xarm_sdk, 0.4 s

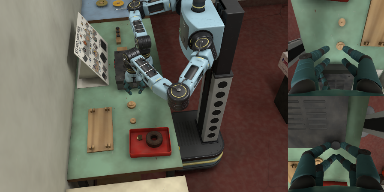R 332 49 929, 0 0 -100, -100 0 0, 20, tips 18 -19 131, 19 18 131, -19 7 131, -19 -5 132. L 403 206 974, 0 0 -100, 100 0 0, 31, tips 19 23 131, 19 -23 131, -19 -24 131, -19 23 131. Base. Camera 428 1248 2030, -5 -68 -73, -99 11 -4
right.set_servo_cartesian([332.0, 49.1, 929.1, 179.9, -0.1, -90.0])
right.set_gripper_position(155)
right.move_thumb(18.5, -18.7, 130.9)
right.move_index(18.6, 17.9, 130.6)
right.move_middle(-18.6, 6.8, 131.4)
right.move_ring(-18.6, -5.1, 131.5)
left.set_servo_cartesian([403.3, 205.8, 974.0, -179.9, -0.1, 90.0])
left.set_gripper_position(233)
left.move_thumb(18.8, 23.4, 131.2)
left.move_index(18.6, -23.4, 131.2)
left.move_middle(-18.6, -23.6, 131.2)
left.move_ring(-18.6, 23.2, 131.3)
base.move(0.0, 0.0, 0.0)

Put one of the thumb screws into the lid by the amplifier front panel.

right.set_servo_cartesian([333.1, 49.4, 925.0, 179.9, -0.1, -90.0])
right.set_gripper_position(41)
right.move_thumb(18.5, -15.8, 130.2)
right.move_index(18.6, 13.5, 129.4)
right.move_middle(-18.6, -0.8, 128.2)
right.move_ring(-18.6, 2.2, 128.3)
left.set_servo_cartesian([403.5, 205.6, 974.0, -179.9, -0.2, 90.0])
left.set_gripper_position(234)
left.move_index(18.6, -23.7, 131.3)
left.move_middle(-18.6, -23.5, 131.2)
left.move_ring(-18.6, 23.4, 131.3)
base.move(0.0, 0.1, 0.0)
